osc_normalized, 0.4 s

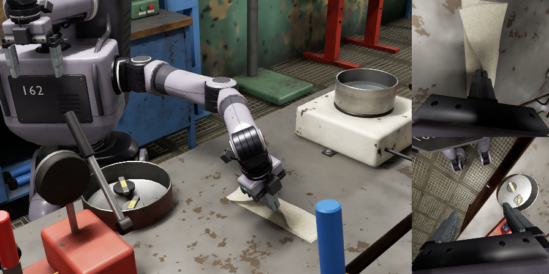R 335 66 325, 0 0 -100, 0 100 0, 94. L 448 615 36, -28 27 -92, -59 71 39, 2. Camera 1384 554 713, -88 -8 -47, -7 100 -4

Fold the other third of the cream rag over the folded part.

[0.000, 0.000, 0.000, 0.000, 0.000, 0.000, -1.00, 0.000, 0.000, 0.000, 0.000, 0.000, 0.000, 0.15]
